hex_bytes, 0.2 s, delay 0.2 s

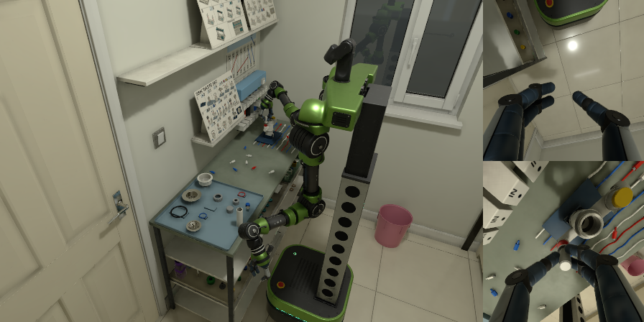R 174 1016 2045, 0 100 2, 92 -1 40, 6, tips 0 -13 145, 12 10 146, -12 10 147. L 81 1216 896, 0 100 0, 68 0 -73, 26, tips 0 22 146, 12 -21 146, -12 -21 146. Base. Camera 1980, 0 56 83, 100 0 0

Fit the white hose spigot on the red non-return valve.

7FF7EC81B8028447EBFFF800800800800800800800800800800800800800800800CB0800800800800800800800800800800800800
